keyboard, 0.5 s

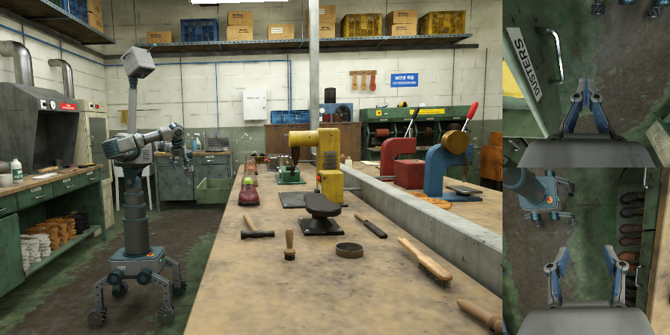R -390 225 1912, 0 93 38, 100 1 -1, 60. L -492 438 2674, 1 100 1, -100 1 1, 0. Base. Camera 1242, 0 12 99, 100 3 0

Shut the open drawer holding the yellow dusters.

L> d21 f65 s2
